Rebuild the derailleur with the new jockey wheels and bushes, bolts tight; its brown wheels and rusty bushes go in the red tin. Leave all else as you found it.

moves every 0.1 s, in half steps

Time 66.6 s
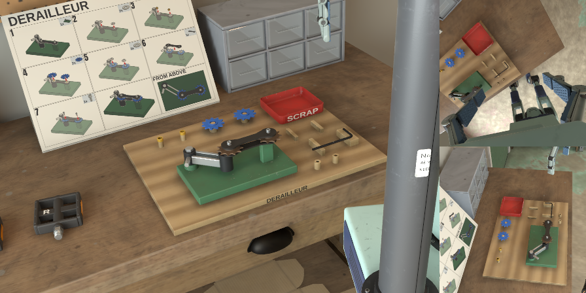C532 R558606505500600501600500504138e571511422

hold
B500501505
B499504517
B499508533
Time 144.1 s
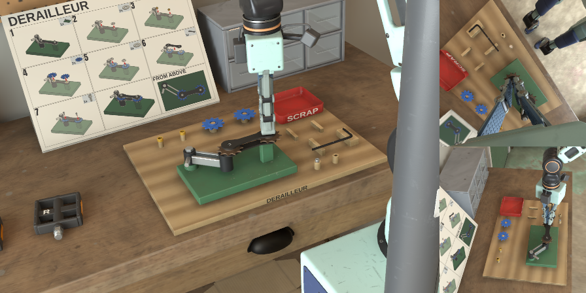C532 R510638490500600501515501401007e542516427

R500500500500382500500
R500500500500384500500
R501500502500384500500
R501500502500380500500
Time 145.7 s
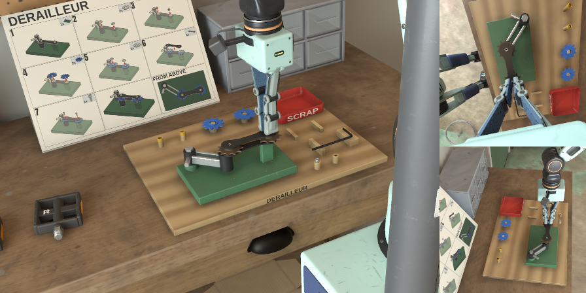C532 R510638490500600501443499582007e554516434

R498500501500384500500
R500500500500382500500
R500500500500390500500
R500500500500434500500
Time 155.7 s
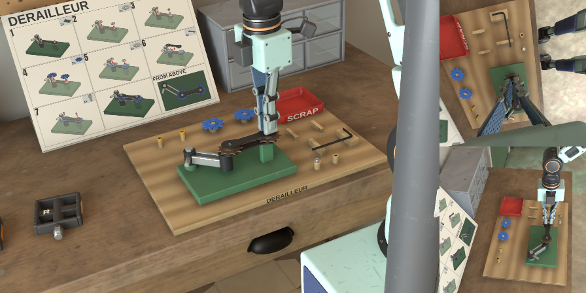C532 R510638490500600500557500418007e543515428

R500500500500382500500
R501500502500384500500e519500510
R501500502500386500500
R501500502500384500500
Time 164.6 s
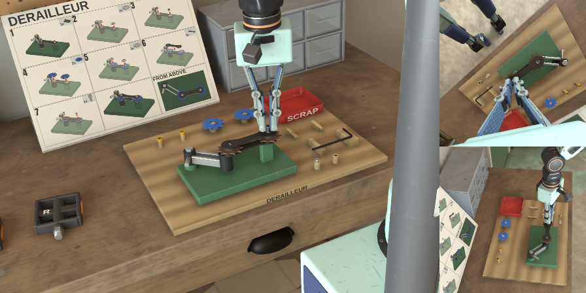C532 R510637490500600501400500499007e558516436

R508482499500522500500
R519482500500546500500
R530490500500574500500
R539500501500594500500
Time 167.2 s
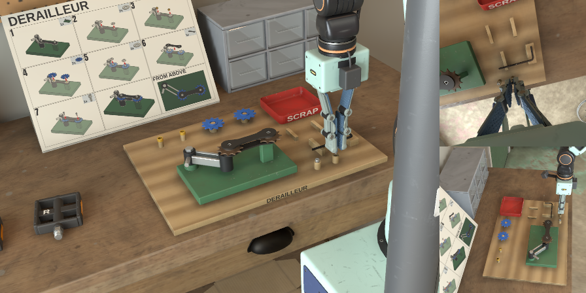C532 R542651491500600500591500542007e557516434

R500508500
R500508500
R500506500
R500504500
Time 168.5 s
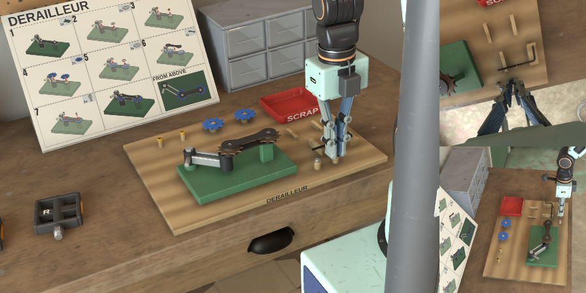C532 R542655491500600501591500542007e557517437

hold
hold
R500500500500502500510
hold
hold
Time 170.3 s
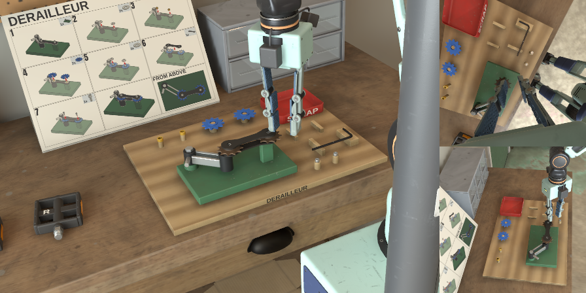C532 R516637488501600501584500446030e549514426

R422498489499588503500
R429498491499580503500
R449500495501558502500
R469500496500536500500
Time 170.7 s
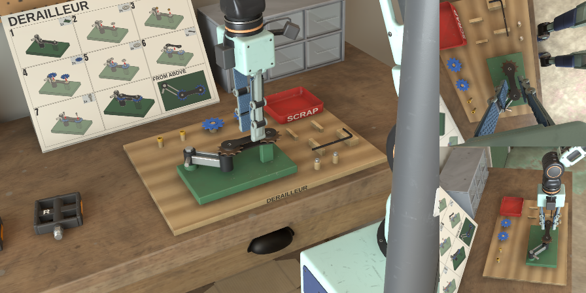C532 R502637486500600501545501411030e543515427

R487500498500516500500
R496500499501506502500
R500500500
hold
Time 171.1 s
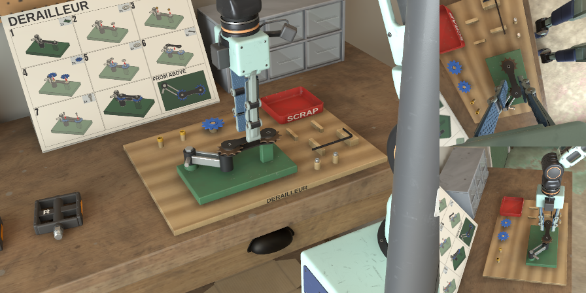C532 R501637486499600501541501409030e542515427

hold
hold
hold
R500508500
R500514500
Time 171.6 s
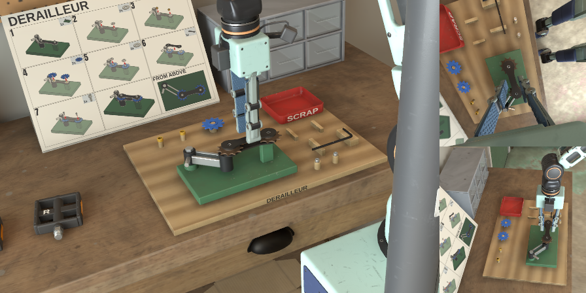C532 R501638486499600501541501409030e542515428

R500516500e502504512
R500512500
R503508501
R500504500
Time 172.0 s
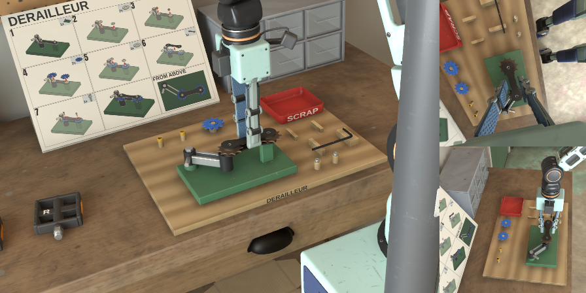C532 R501640486499600501541501409030e542516429

hold
R500500500500500500479
hold
hold
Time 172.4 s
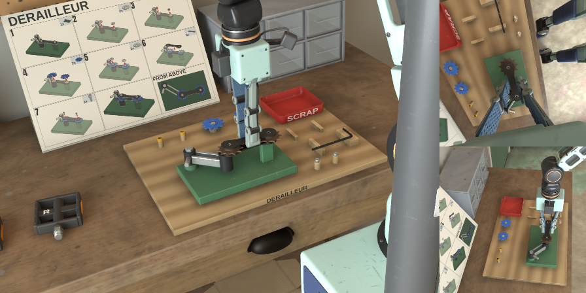C532 R501640486499600501541501409016e542516430

hold
hold
hold
R500500500500500500494
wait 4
R500496500
R500494500
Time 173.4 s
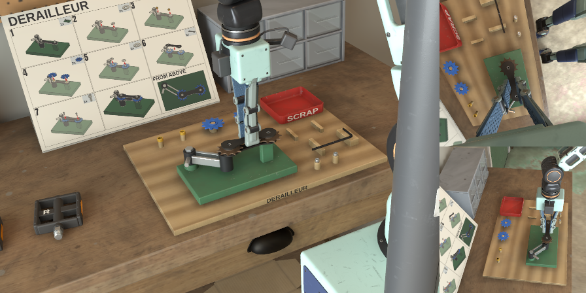C532 R501640486499600501541501409015e542516429

hold
R500498500500498500500
R499500503500494500500
R499500504500490500500
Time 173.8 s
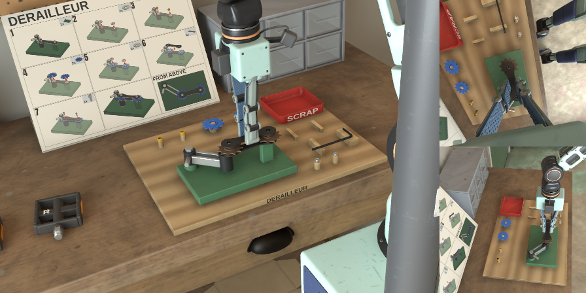C532 R501639486499600501543501410015e542516429

R498500505500486500500
R496500508500484500500
R495500510502488499500
R496500512
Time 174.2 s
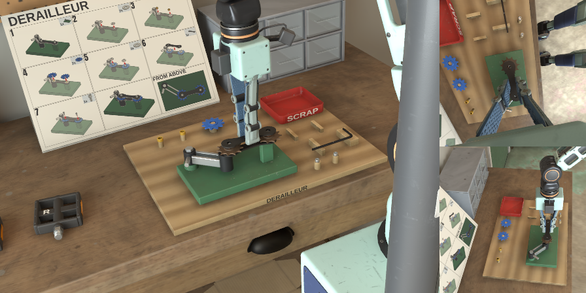C532 R501639487500600500548500413016e542517430

R496500512503494501500
R497500510
R497500510
hold
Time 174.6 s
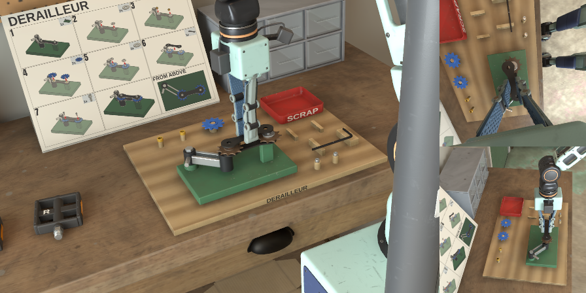C532 R500639487500600500552500414015e542517431

R496492508
R499484509
R505474515503504501500
R519474519500506500500
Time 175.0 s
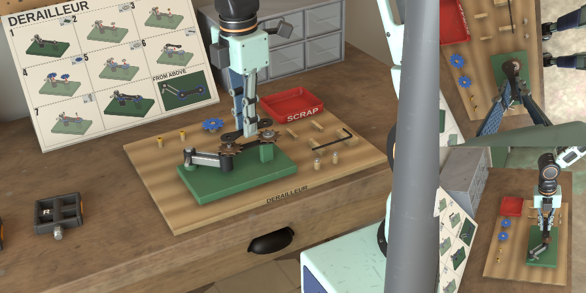C532 R501636489500600501550501414015e543516430

R536478536500508500500
R552486552500510500500
R555498553500510500500
R551506548500508500500
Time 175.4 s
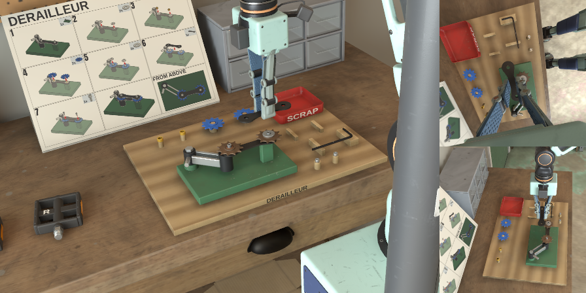C532 R511633499499600501544501410015e545516432

R536508536500506500500
R523506522500504500500
hold
R503500501
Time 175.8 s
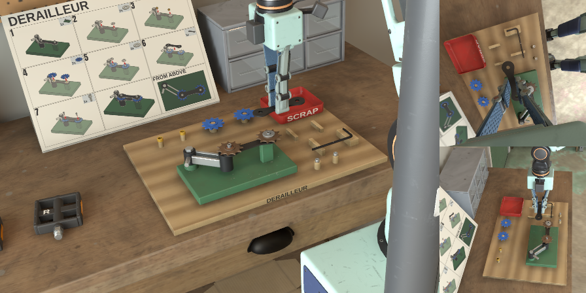C532 R516635504499600500542501409015e546518435

hold
hold
hold
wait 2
R490498489
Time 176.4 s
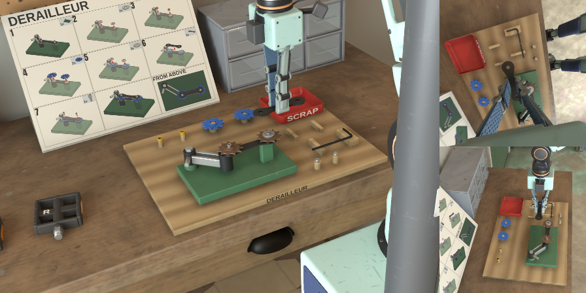C532 R516635504500600500541501409015e546518435

R478498474
R461498455
R449500440
R448506438
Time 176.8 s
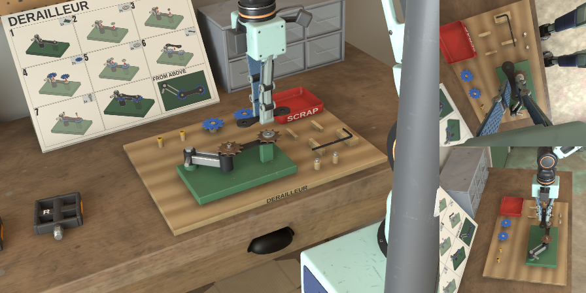C532 R507634493500600501542501409015e545516430

R455514446
R471514466
R483510481
R492506490
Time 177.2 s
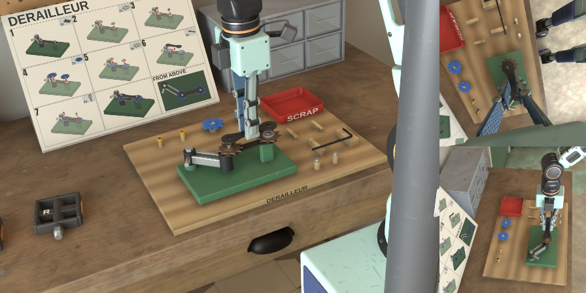C532 R501637486500600501541501409015e543515428

hold
hold
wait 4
R501504502
R501508502
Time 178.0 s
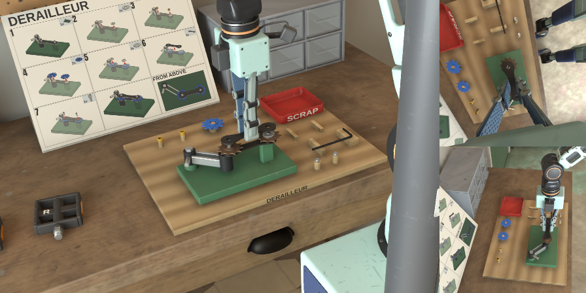C532 R501638486499600500542501409015e543516428

R500508500
R500506500
R500504500
R500504500
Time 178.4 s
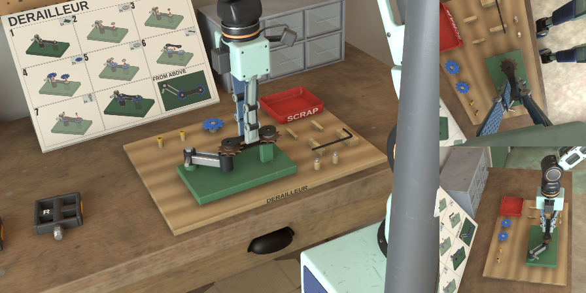C532 R501639486499600500542501409015e542516429

hold
hold
hold
R503500501
R505500502
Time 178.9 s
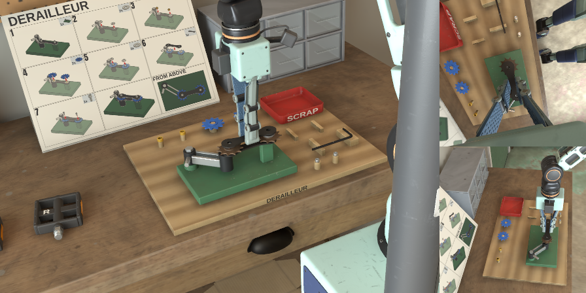C532 R501639486499600500542501409015e542516429

R507500502
R508500504
R510500503
hold
R510500503501502497500
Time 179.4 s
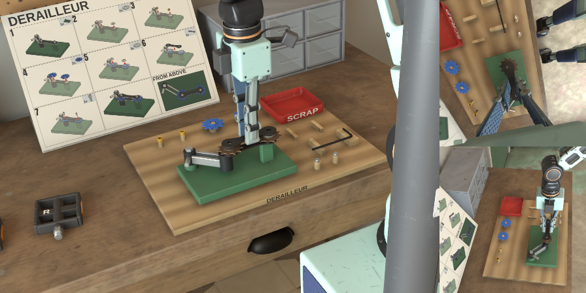C532 R501639486499600500542501409015e542516429

hold
R510492505
R511484507
R515474514
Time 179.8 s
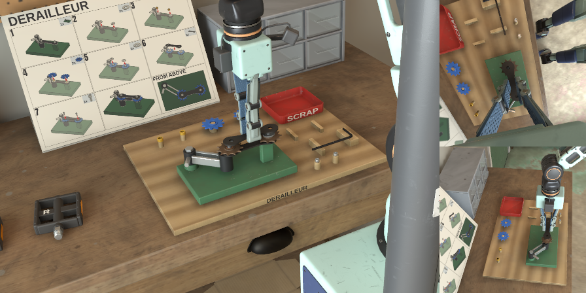C532 R503638487500600501541501409015e543516428

R516474520
R530478538
R545486556
R549498561
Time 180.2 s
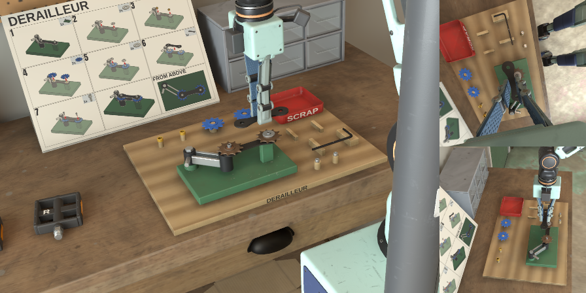C532 R509633495500600501541501409015e545516430

R543506555
R528508537
R519506523
hold
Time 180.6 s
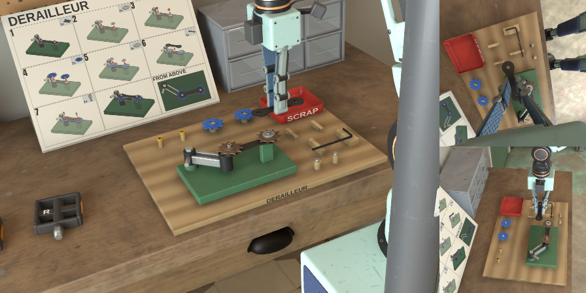C532 R516634504500600501541501409015e545518435

hold
R500500500
hold
hold
hold
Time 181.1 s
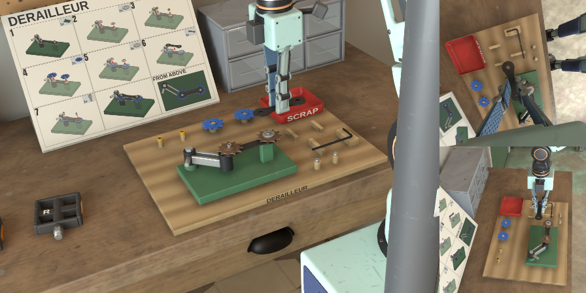C532 R517635504500600501541501409015e545518435

hold
R508508510
R521518522
R537532540
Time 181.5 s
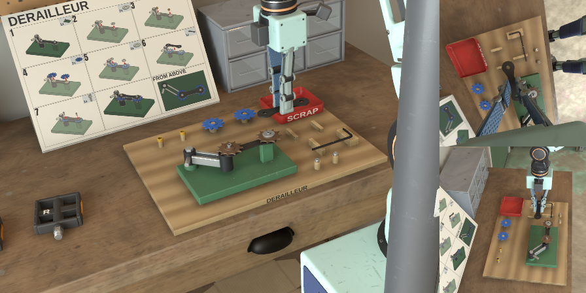C532 R520637507500600501541501409015e545519437

R549542555
R553548560
R550548552
R536548536
